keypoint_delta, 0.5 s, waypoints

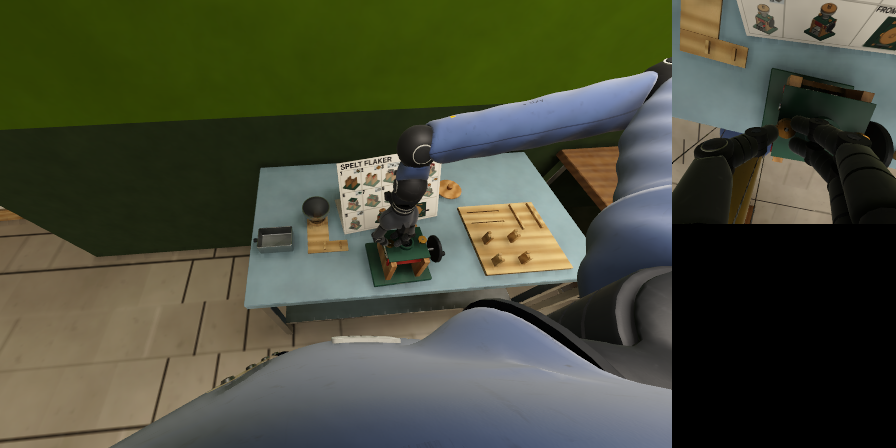R 176 711 396, 0 100 0, 96 0 27, 14, tips 0 -19 176, 15 18 178, -15 17 178. Base. Camera 894, 0 84 54, 100 0 0

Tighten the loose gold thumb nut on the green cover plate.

R502501498517501484481501516t500500500i500500500m500499500 B500500500
